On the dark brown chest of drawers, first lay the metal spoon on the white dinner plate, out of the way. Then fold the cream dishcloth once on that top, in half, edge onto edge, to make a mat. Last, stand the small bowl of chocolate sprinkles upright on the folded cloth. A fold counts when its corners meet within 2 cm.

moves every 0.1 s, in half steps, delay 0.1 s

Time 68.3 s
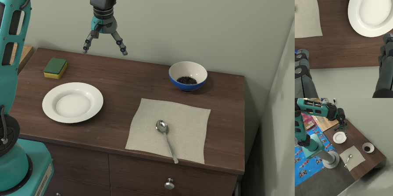C542 R464674505501600500402501519106t500436622i519562623m500562623r481562623

hold
Ri500502499r500502499
Ri500509496r500509496
Ri500512494r500512494
Ri500519488r500519488
Ri500515490r500515490
Ri500511492r500511492
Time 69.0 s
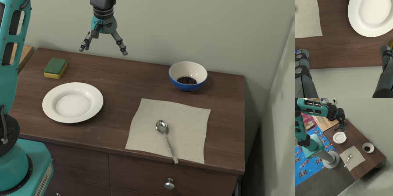C542 R464674505501600500402501519106t500436622i519580613m500562623r481580613

Ri500506495r500506495
hold
hold
R505502498500506500500t500504500m500496500
R512508492500518500500t500507500m500493500
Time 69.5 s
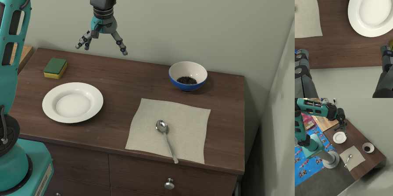C542 R464674505501600500402501520106t500436622i519586609m500562623r481586609

R522514483500534500500t500510500m500490500
R533522476500550500500t500511500m500490500
R541528471500560500500t500509499m500490499
R545530468500564500500t500508499m500489498
R545530466500568500500t500506499m500489494
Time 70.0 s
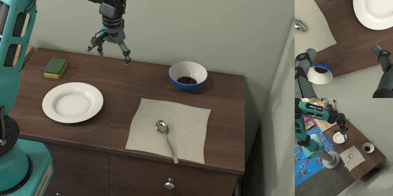C542 R472679500501600500418500557083t500450622i519586609m500547623r481586609

R545534466500568500500t500506499m500489491
R545536468500568500500t500507496m500490488
R545536468500568500500t500508494m500490491
R547538467500568500500t500509491m500490494
R547540467500568500500t500509489m500490498
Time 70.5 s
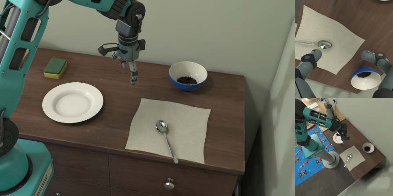C542 R485690490500600500474500597052t500461617i519586609m500528610r481586609

R545544468500568500500t500510491m500494499
R545544468500568500500t500508494m500495500
R545546466498568499500t500507498m500496500
R545548466498568499500t500506500
R547550469500568500500t500506501
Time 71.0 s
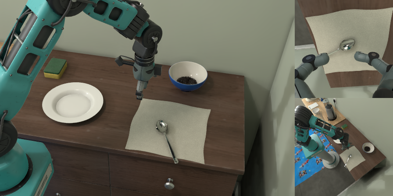C542 R497701482500600499531500595033t500472607i519586609m500520609r481586609

R545550468500568500500t500503500
R545552468500568500500t500505498i500498502m500493497r500498502
R545554466500568500500t500501500i500501500m500499500r500501500
R545554468500566500500t500503500
R539550472500560500500t500503499i500499500m500496499r500499500
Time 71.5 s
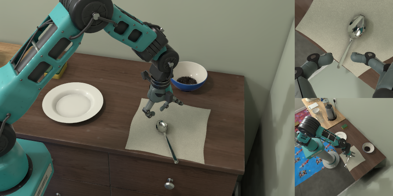C542 R509715473499600500582501558024t500478607i519586609m500516608r481586609

R530540478501546498500t500502500i500501499m500502501r500501499
R521526485501530498500
R511512494500516500500i500502498r500502498
R503506497i500503498r500503498
hold
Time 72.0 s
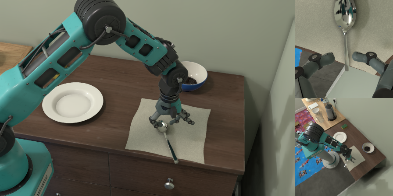C542 R515723468500600500596500529024t500479608i519584610m500518609r481584610

R500500500i500502498r500502498
hold
R500508500
R499522502
R499534502500502500500
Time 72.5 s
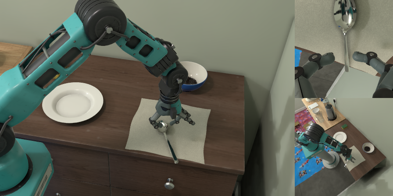C542 R515725469500600500596500530024t500480607i519586608m500519609r481586608

R499542502
R502542501
R500536500
R500528500
R500524500
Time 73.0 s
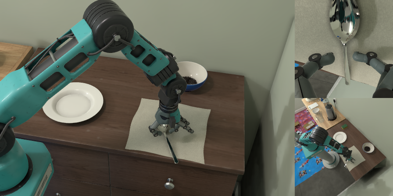C542 R515734469500600500596500529024t500480607i519586608m500519609r481586608

R500518500
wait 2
Rm500499500
Rt500504500m500496500
Rt500505500m500495500
Rm500495500
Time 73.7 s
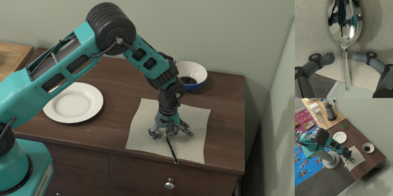C542 R515737469500600500596500529023t500480607i519586608m500518609r481586608

Rt500504500m500495500
Rm500495500
Rt500503500m500495500
Rt500503500m500495500
Rt500504500m500495500
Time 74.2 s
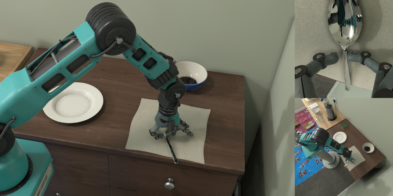C542 R515737469500600500596500529009t500486608i519586608m500510609r481586608

Rt500504500m500495500
Rt500504500m500495500
Rt500500499m500499499
Rt500501498i500498502m500496497r500498502
Rt500502497i500495504m500495495r500495504
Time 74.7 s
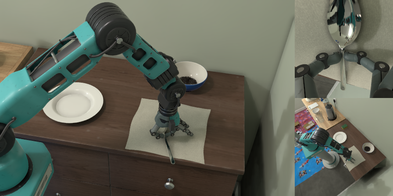C542 R515737469500600500596500529003t500488608i519586608m500506610r481586608

Rt500503498m500495497
R500490500t500503499i500495504m500495498r500495504
R499472502i500495504r500495504
R491456505t500503499i500495504r500495504
R481444510t500504498i500494504r500494504
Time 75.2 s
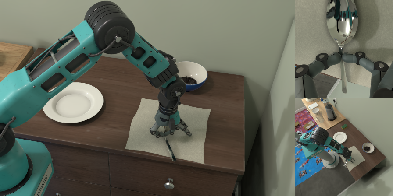C542 R515733469500600500596500529000t500489608i519579614m500503608r481579614

R475448509i500495504r500495504
R477462510
R482480508
Ri500501499m500496498r500501499
hold
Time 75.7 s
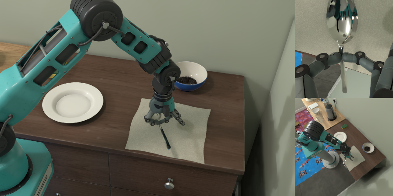C542 R510723471500600500596500529000t500489608i519574618m500504609r481574618

hold
R497500501i500499500r500499500
R484498507498500499500i500497502r500497502
R466496515499500497500
R440492526499500497500i500496502r500496502
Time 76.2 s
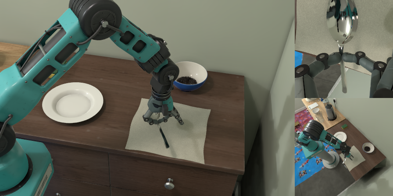C542 R508723472500600500596500529000t500489608i519574618m500504609r481574618

R420490535497500497500i500498501r500498501
R406490543496500494500
R400492542496500494500t500504498i500498501r500498501
R398494541497500497500
R394494544497500497500
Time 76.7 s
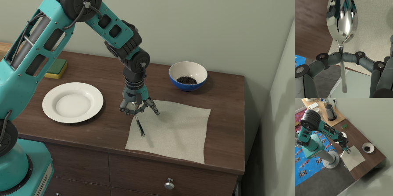C542 R487721481504600497596497529000t500489608i519571619m500504609r481571619

R396498545495502496500
R396500545496500494500
R397504543498500495500
R397506543497500497500
R397508543497500497500
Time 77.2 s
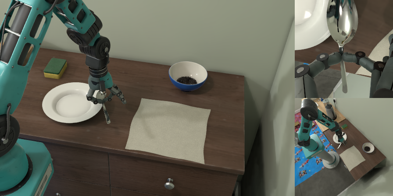C542 R456721495510599494596492529000t500489608i519569620m500504609r481569620

R400510542497500497500
R412520538497500497500
R429532532497500497500
R456542519
R479544509
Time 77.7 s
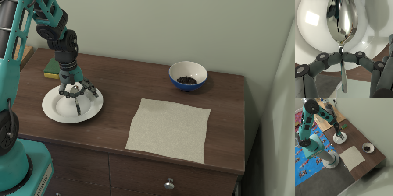C542 R433726505513599491595490529000t500489608i519569620m500504609r481569620

R495536502
R498526499501500498500t500503498m500497499
R500514500t500501499m500499499
R499506502500500500500t500499500m500500501
Rm500500501
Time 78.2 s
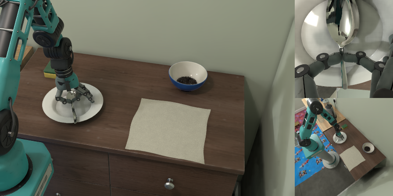C542 R432733505514599491595489529000t500489607i519569620m500504608r481569620

Rt500498501m500501501
Rm500501500
Rt500496501m500503500
Rt500492500i500506497m500509499r500506497
Rt500489501i500511493m500514500r500511493
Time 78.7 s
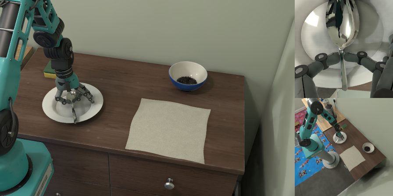C542 R432734506514599491595489529006t500486608i519569620m500507609r481569620

Rt500492501i500511493m500511500r500511493
Rt500497500i500510492r500510492
Rt500500499i500507494m500502500r500507494
hold
Rt500501500i500506495r500506495
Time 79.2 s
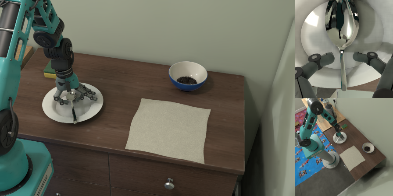C542 R432734506514599491595489529025t500479608i519582612m500519609r481582612

hold
hold
R500482500i500502498r500502498
R503462499
R513446494
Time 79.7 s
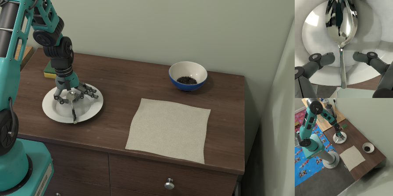C542 R432731506514599491595490529024t500480608i519586609m500519609r481586609

R522440487
R525450486i500502498r500502498
R522470487
R514488492
hold
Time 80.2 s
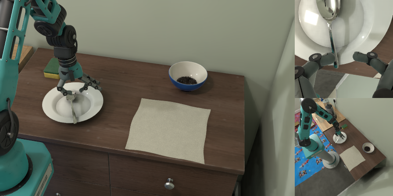C542 R437719503513599491595490529024t500480608i519584610m500519609r481584610

R500500500
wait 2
Rt500495506i500499501m500505506r500499501
Rt500484513i500492506m500518513r500492506
Rt500469515i500483511m500533514r500483511
Rt500463509i500481511m500536508r500481511
Rt500470502i500486507m500524502r500486507
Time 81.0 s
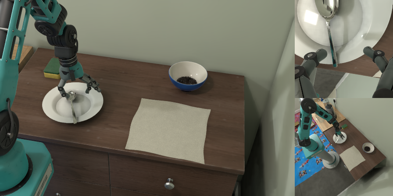C542 R437719502514599491595490529080t500454623i519571620m500549624r481571620

Rt500481498m500511499
Rm500505499
hold
R503500499t500502500i500497501m500499500r500497501
R516498493500504500500t500506500i500493501m500494500r500493501
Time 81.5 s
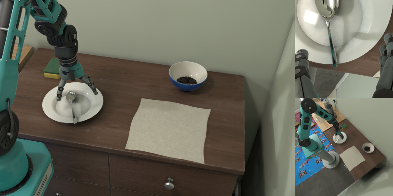C542 R437719502513599491595490529106t500436622i519564623m500562623r481564623

R533496483502510501500t500509500i500490500m500491500r500490500
R555496470501516503500t500511500i500489500m500490500r500489500
R574494460501522503500t500510500i500490500m500489500r500490500
R589494453503526503500t500509500i500490500m500489500r500490500
R590494452503526503500t500506500i500489500m500489500r500489500
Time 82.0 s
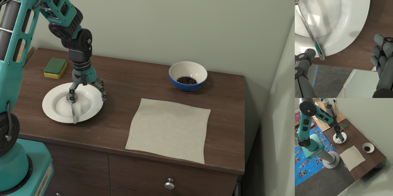C542 R451718495511599491598491515084t500449622i519549623m500548624r481549623

R595494449503526503500t500506500i500489500m500489500r500489500
R593494450504526501500t500506500i500489500m500489500r500489500
R593496450504528501500t500507500i500489500m500489500r500489500
R595498449504528501500t500508500i500488500m500489500r500488500
R596500447502528501500t500509500i500495500m500495500r500495500
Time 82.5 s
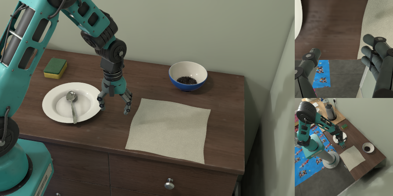C542 R476717481506600492599494490060t500457623i519533623m500532624r481533623

R593500450502526501500t500510500i500495500m500495500r500495500
R593500450504526501500t500510500i500497500r500497500
R593500450504526501500t500509500
R593502450504526501500t500501499i500497499m500498499r500497499
R593504449504526501500t500505498i500496499m500497499r500496499
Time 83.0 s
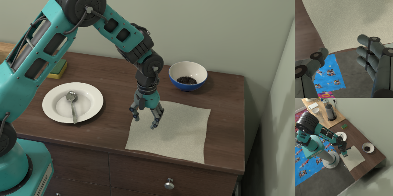C542 R501717467502600494594496465042t500469623i519527623m500526624r481527623

R596504447504528501500t500503499i500499500m500500499r500499500
R593504450504528500500t500504499i500499500m500499500r500499500
R593506450503526499500t500506499i500498500m500498500r500498500
R591506450503526499500t500501500i500501500m500501500r500501500
R585506452504526500500
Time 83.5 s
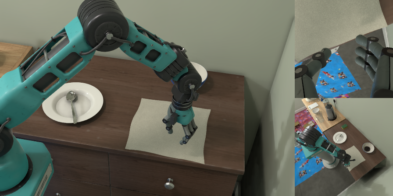C542 R528718452500600498581499441035t500474621i519524623m500523623r481524623

R577506457504522500500t500499501
R557506471503516499500
R535504482500510500500
R516502491500504500500
R505500498
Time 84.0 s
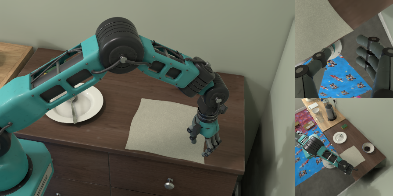C542 R541719445500600500572500431038t500473622i519525623m500525623r481525623

hold
R500500500
R500504500
R501520503
R502538505
R502552505
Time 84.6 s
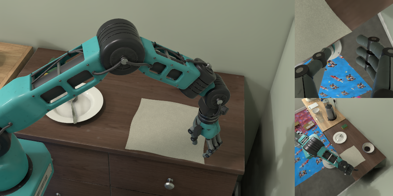C542 R542722445500600500572500431038t500473622i519525623m500525623r481525623

R502556505
R503550503
R502536501
R500530500
R500526500
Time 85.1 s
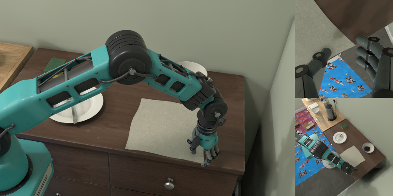C542 R542734446500600500572500431038t500473622i519525623m500525623r481525623

R500516500
hold
Rm500501501
Ri500501501
Rt500502500i500499501m500499501r500499500
R497508503i500500501m500500501
R494506504t500506499i500498500m500498500r500497500
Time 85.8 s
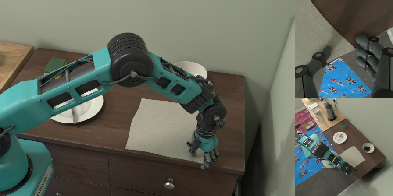C542 R543736446500600500572500431037t500473622i519525623m500525623r481525623

R493506506t500509498i500496499m500496499r500496499
R493506506t500506498i500496499
R493506506t500508498i500494499m500494499r500496499
R491504505r500496500
R491504505m500496500
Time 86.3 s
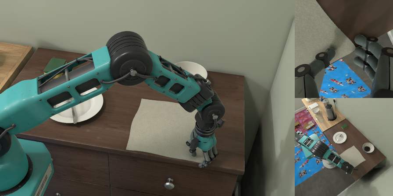C542 R542736447501600500572499431026t500481620i519522622m500522622r481521622

R494504504t500504500i500496500m500496500r500497500
R493504506i500496500m500496500r500497500
R493504506t500503500i500496500m500496500
R494504504t500503500i500496500m500496500r500497500
Rt500503500m500496500r500497500
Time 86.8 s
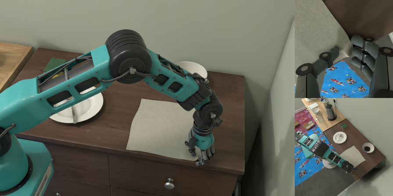C542 R540736448501600500572499431017t500486619i519517622m500518622r481516622

Rt500503500i500497500m500496500
Ri500497500m500496500r500497500
Rt500503500i500497500m500496500
R497502501t500503499i500497500r500497499
R492494503500496500500t500503499i500497500m500497500
R483480506500490500500t500503499i500497500m500497500r500497499
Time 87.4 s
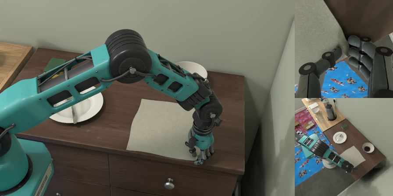C542 R540736448500600500572500431007t500490619i519513622m500512622r481513622

R473460509500484500500
R464446510500478500500t500502500i500498500m500498500r500498500
R456440513500472500500t500502500i500498500m500498500r500498500
R448442516499466502500
R445450519499462502500t500502500i500498500m500498500r500498500
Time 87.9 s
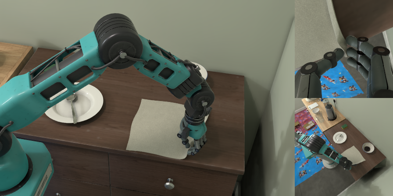C542 R532725451501600500583499444002t500493619i519510622m500510622r481510621

R445458519502462501500r500498500
R444464521502462501500t500502500i500498500m500498500
R444472521499462502500m500497499r500498500
R446478522499462502500t500503499i500498499
R451482520500468500500i500498500
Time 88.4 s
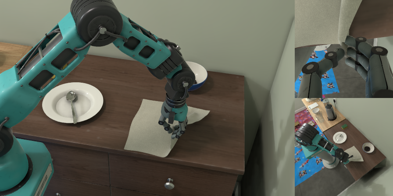C542 R516714457500600500598500480001t500494619i519508622m500509622r481507621

R462486515500474500500m500496499r500499500
R477490508500484500500
R490496505499492502500t500503499r500499500
R497498503
Ri500499500r500499500
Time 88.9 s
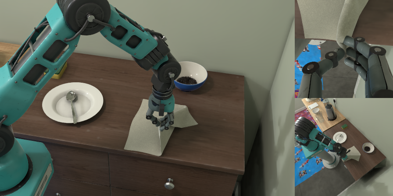C542 R509711460500600500600500496000t500494619i519506622m500509622r481506621

hold
Rt500504499
Rr500499500
Rm500495499
Ri500499499
R494504500501496498500t500504498i500498499r500499500
R486510499501492498500m500494498
R472518500500484500500i500499500
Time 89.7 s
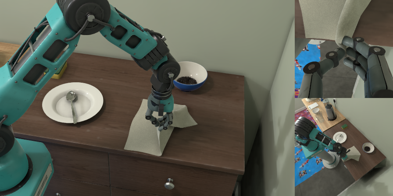C542 R508712460500600500600500498000t500494620i519505621m500509623r481504621

R460528499500476500500
R451536500502470501500
R449542499502470501500
R453546499500472500500
R464544499500476500500
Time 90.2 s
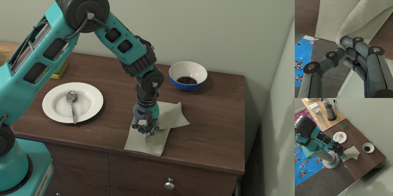C542 R496721460500600500598500522000t500494620i519504621m500509623r481504621

R470546499500480500500
R474548501500482500500
R478542500500484500500
R484534498500488500500
R490522498500494500500t500502499i500501500m500496498r500501500
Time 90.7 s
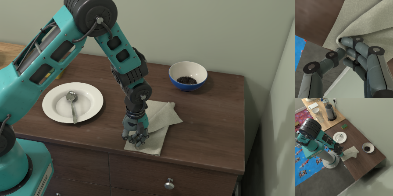C542 R489733460500600500592500539000t500495620i519504621m500509623r481504621

Rt500495500i500507501m500502499r500507501
Rt500488502i500513502m500508500r500513502
Rt500486502i500513501m500509500r500513501
Ri500509501r500509501
hold
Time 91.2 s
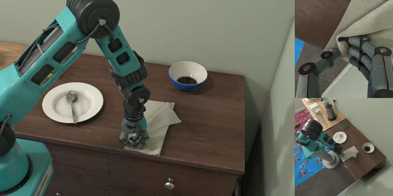C542 R488735459500600500592500540016t500485621i519516623m500516623r481515623

hold
hold
R489500496r500501500
R472500489
R462500483
R460500482
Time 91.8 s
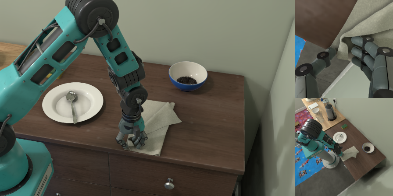C542 R485735458500600500592500540023t500480622i519518623m500518623r481518623

R467504485
R480510492
R491510496
hold
hold
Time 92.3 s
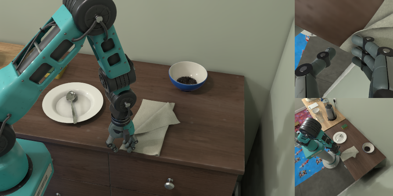C542 R479736455501600500592499540024t500480622i519519623m500518623r481519623

R498488499
R500468500t500498500i500502500m500502501r500502500
R510444506500504500500t500495500i500505500m500506501r500505500
R521432517500512500500t500493500i500507500m500507500r500507500
R541446531499522502500
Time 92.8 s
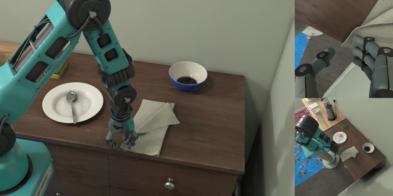C542 R479729456500600500592500539027t500479622i519520623m500520623r481520623

R558468544499530502500i500503500
R565482549500534500500
R565486549500536500500
R566490550500536500500
R565490549500536500500
